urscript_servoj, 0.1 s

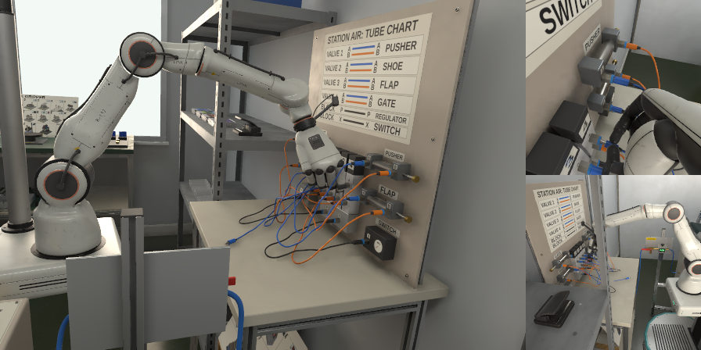R joints 9 24 82 -45 66 98, 756 -182 1033, 48 17 -86, -19 -94 -29, 0, tips 23 53 155, 26 78 158, 9 64 89, -14 61 79, -31 59 72. Torso joints 463. Base. Camera 74 -988 1311, 46 85 -24, 88 -46 8
servoj([0.1601, 0.4196, 1.4239, -0.7911, 1.1488, 1.7179])
rq_move(255)
set_thumb([0.023, 0.053, 0.155])
set_index([0.026, 0.078, 0.158])
set_middle([0.009, 0.064, 0.089])
set_ring([-0.014, 0.061, 0.079])
set_little([-0.031, 0.059, 0.072])
set_torso([0.463])
set_base([0.000, 0.000, 0.0000])

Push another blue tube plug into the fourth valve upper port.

servoj([0.1598, 0.4212, 1.4214, -0.7903, 1.1480, 1.7155])
set_thumb([0.027, 0.074, 0.144])
set_index([0.031, 0.057, 0.145])
set_ring([-0.014, 0.062, 0.079])
set_base([0.000, 0.000, 0.0001])
